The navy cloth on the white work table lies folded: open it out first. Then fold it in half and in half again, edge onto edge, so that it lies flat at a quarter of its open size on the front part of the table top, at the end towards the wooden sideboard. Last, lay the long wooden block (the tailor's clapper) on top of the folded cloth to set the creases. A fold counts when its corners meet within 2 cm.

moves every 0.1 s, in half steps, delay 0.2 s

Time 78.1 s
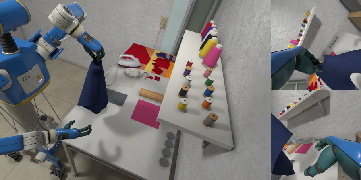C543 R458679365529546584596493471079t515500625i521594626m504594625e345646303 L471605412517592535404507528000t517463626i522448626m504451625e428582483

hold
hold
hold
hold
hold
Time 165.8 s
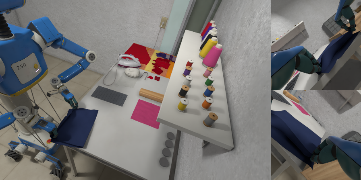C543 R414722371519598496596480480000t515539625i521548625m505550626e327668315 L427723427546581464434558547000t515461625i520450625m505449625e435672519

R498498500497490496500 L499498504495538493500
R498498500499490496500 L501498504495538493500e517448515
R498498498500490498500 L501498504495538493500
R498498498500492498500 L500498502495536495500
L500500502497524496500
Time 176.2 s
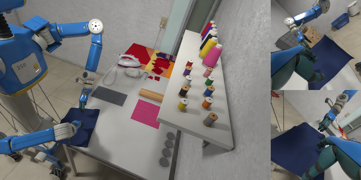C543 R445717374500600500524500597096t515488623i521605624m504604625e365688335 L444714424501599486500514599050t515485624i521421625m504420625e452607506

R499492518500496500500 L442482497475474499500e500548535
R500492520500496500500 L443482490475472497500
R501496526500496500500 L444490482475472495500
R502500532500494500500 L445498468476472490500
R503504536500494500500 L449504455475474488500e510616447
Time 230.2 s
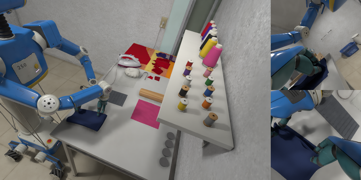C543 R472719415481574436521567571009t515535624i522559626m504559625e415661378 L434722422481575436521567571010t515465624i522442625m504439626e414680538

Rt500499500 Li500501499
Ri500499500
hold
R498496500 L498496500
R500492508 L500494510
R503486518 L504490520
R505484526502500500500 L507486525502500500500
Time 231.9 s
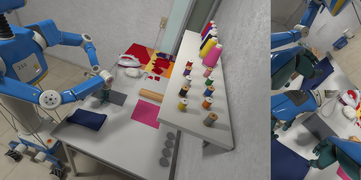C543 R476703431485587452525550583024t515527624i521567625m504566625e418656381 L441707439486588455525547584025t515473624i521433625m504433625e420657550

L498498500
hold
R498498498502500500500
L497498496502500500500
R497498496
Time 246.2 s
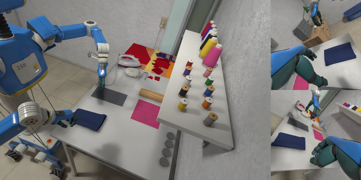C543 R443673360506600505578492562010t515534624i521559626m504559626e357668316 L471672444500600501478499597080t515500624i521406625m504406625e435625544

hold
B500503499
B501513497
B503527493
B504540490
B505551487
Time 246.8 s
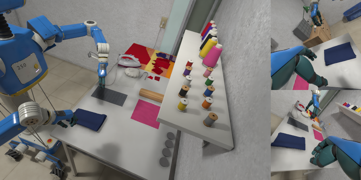C543 R444674361506600506579491561010t515534624i521559626m504559626e357668318 L471672445500600501478499598080t515500624i521406625m504406625e436625545

B506557485
B506559485
B506557486
B505552486
R494500489 B505545488
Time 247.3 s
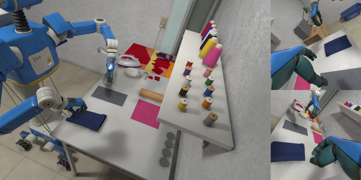C543 R450673381506600505581492558010t515534624i521559626m504559626e363668343 L482672463500600501482499598080t515500624i521406625m504406625e451625567

R494500491502500498500 B504534491
B502521495
B502509498
B510505495
B523510489
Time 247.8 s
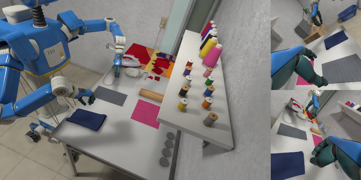C543 R458673400507600504584492554010t515534624i521559626m504559626e366669362 L493673481499600500487500599080t515500624i521406625m504406625e466625581

B535517484
R515502505 B544522480
B548524479
L504500511500500500500 B547523479
B541519481
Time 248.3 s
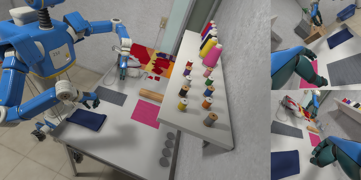C543 R465674394508600505586490551010t515534624i521559626m504559626e376669362 L504672473500600501490499600080t515500624i521406625m504406625e486625577

B531514486
B518508492
hold
hold
hold
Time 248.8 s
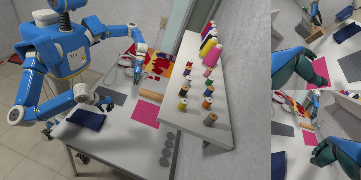C543 R485674390507600504589492545010t515534624i521559626m504559626e390668363 L529673467500600501497499600080t515500624i521406625m504406625e512625571

hold
hold
hold
hold
hold
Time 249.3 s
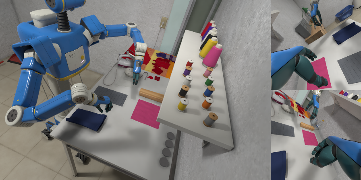C543 R484674389508600504589491545010t515534624i521559626m504559626e390668363 L528672466500600501497499600080t515500624i521406625m504406625e512625570

hold
hold
L528520509500506500500t500506500i500494500m500495500
L557544520500510500500t500510499i500490499m500490500
L570550528500512500500
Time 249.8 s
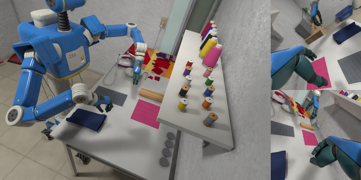C543 R484673389508600504589491545010t515534624i521559626m504559626e390668363 L528672466500600501497499600080t515500624i521406625m504406625e512625570

L573546529500512500500
L570546526500512500500
L570546524498512498500
L572546525500512498500
L575544529500514500500
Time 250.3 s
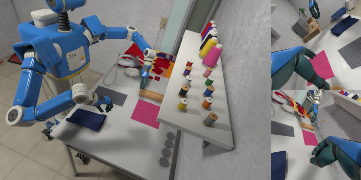C543 R484674389508600504589491545010t515534624i521559626m504559626e390668363 L544684472500600501507499600096t515510623i521396624m504396625e513633568

L574544527500514500500
L574542525500514498500
L576538526502514498500
L574532525500512498500
L545518514500508498500
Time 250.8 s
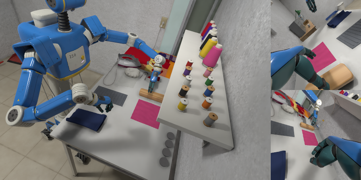C543 R484674389508600504589491545010t515534624i521559626m504559626e390668363 L566698479499600500521500598096t515510623i521396624m504396625e516643558

L513504506502502498500
L498496502
hold
hold
hold
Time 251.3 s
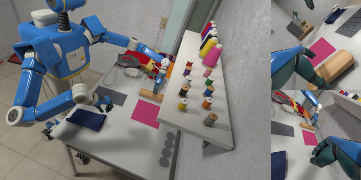C543 R484674389508600504589491545010t515534624i521559626m504559626e390668363 L577703482500600500526500596096t515510623i521396624m504396625e519645548

L500498500
L500496500
hold
hold
hold
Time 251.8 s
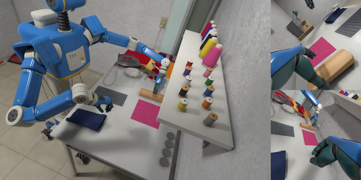C543 R484674389508600504589491545010t515534624i521559626m504559626e390668363 L577703482500600501526499596096t515510623i521396624m504396625e519645548

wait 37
L500528500500502500500
L502556500500504498500
L500564502e501524473
L500556502
L498552500
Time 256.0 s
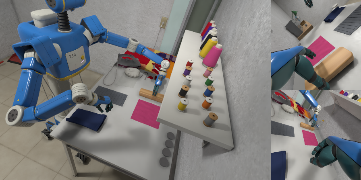C543 R484674389508600504589491545010t515534624i521559626m504559626e390668363 L577709482500600500528499596096t515510623i521396624m504396625e519648545

L496546499
L496528501
L496508501500500500500
hold
hold
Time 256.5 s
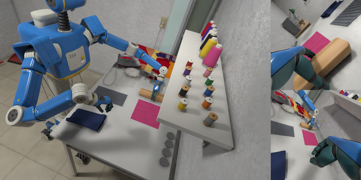C543 R484674389508600504589491545010t515534624i521559626m504559626e390668363 L578723482501600500528499596096t515510623i521396624m504396625e518654541

hold
hold
L498494500
hold
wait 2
Lt500497501i500502501m500502500
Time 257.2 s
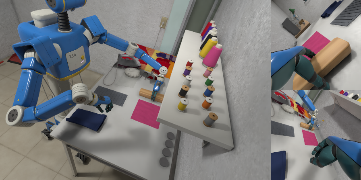C543 R484674389508600504589491545010t515534624i521559626m504559626e390668363 L578722482501600500528499596096t515510623i521396624m504396625e518654541

Lt500491501i500508501m500505500
Lt500492501
Lm500505500
Lt500496500i500504500m500505500
Lt500496500i500505500m500505500
Lt500496500m500505500
Lt500496500i500505500m500505500
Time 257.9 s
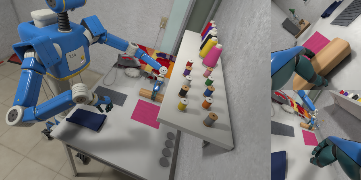C543 R484674389508600504589491545010t515534624i521559626m504559626e390668363 L578722482501600500528499596083t515502625i521405625m504402625e518654541

Lt500496500i499500500m500505500
Lt500496500i500499500m500505500
L498496502t500496500i500499500m500501500
Lt500496500m500499500
Lt500496500m500499500
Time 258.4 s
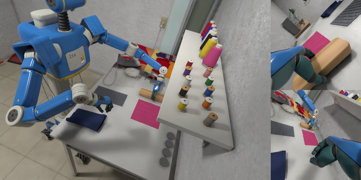C543 R484674389508600504589491545010t515534624i521559626m504559626e390668363 L577722482501600500528499596072t515496625i521408625m504409625e518654541

Lt500496500
Lt500496500
Lt500499500i500501500m500501500
Lt500489500i500509501m500505500
Lt501473496i499520500m500510499
Lt503459489i499529497m500516498
hold
Lt503459487i499530495m500517497
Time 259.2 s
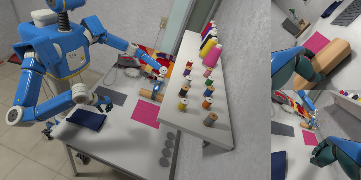C543 R484674389508600504589491545010t515534624i521559626m504559626e390668363 L578722482501600500528499596061t515487625i521411626m504410625e518654541

Lt503459487
hold
Li500530496m501517498
L498480502
L500458502
L502438500
L500424498
L498416500
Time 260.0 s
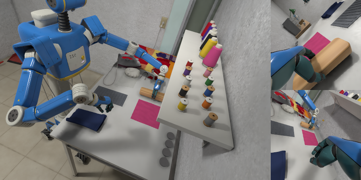C543 R485674389508600504589491545010t515534624i521559626m504559626e390668363 L578718482501600501528499596061t515487625i521412625m504411625e518652542

L498412500
L496434501e509468506
L496466501
L496490501
hold
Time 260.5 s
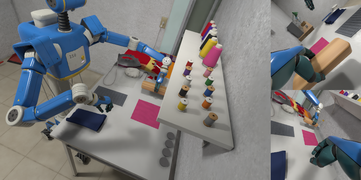C543 R484674389508600504589491545010t515534624i521559626m504559626e390668363 L579701482501600500528499596061t515487625i521412625m504411625e519644547

hold
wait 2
L494492499
hold
L496494501
hold
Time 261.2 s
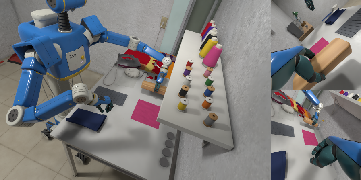C543 R484674389508600504589491545010t515534624i521559626m504559626e390668363 L578700482501600500528499596061t515487625i521412625m504411625e519643547

hold
R493506493502494498500t500501500i500499500m500499500 L459488485
R487516486503490495500t501506499i500496499m500497499 L421482470500498500500
R485518485505488493500t500504500i500496500 L402476464t505458487i499529496m500516498
R483516485505488493500t501506499i500495499m500497499 L399474462498498502500
R485518485505488493500t500499500i500501500m499500500 L401476462498498502500e488486535
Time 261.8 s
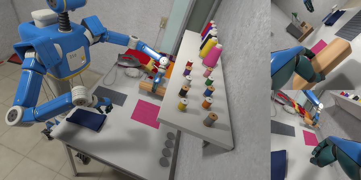C543 R484676388509599506587489548008t515535624i521558625m504559626e388670363 L571699479501600501528499596061t515487625i521412625m504411625e518643554

R487520484505488493500t500506498i500496498m500498499 L408478464e493482526
R487522486503488493500t500498501i500501501m500500501 L410478464500498500500e495484517
R487520486503488493500 L409480462e498490509
R486518490505488495500i500502501m500500501 L410482456498498502500e502496498
R486520492507488495500 L412484453e506496489
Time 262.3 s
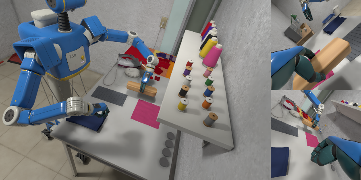C543 R481681384515598511580482557000t515541623i521554624m504556625e382674366 L545695469501600501526499597061t517487625i521412625m504411625e515639563

R487522494507488493500 L411486450500498500500
R485522497509488492500 L409490448500498500500
R484522499509488492500 L408492446498498500500
R486522499507488493500 L408494446498498500500
R487522498507488493500 L408494446500498500500
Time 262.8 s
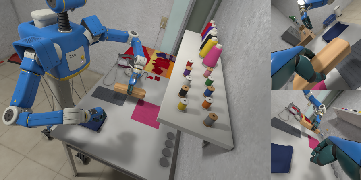C543 R478688382519596519572473564003t515538625i521556625m504556626e379678369 L521692456500600501524499597061t517487625i521412625m504411625e516639560

R490522500509488492500 L410494446500498500500t502458487
R488522500509488492500 L412496445498496502500
R486522499509488492500 L414496443
R486522499507488495500 L411498448500498500500
R488522500507488495500 L409498450500498500500
